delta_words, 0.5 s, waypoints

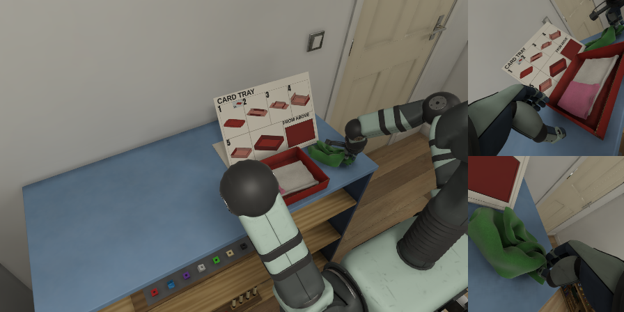R 444 864 854, 0 100 0, 51 0 86, 0, tips 14 37 102, 17 49 105, 3 50 104, -10 46 102. L 52 758 620, 13 97 18, 7 17 -98, 52, tips 12 -6 104, 18 -72 105, 3 -72 106, -11 -72 102. Base. Camera 911, 0 71 71, 100 0 0

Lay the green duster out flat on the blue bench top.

R left 7 up 53 away 3 tipaway 3 ccw 5 tipright 1t500511495i500489496m501495498r500499500 L right 0 open 1t500500500i500500500m500500500r500500500 B500500500
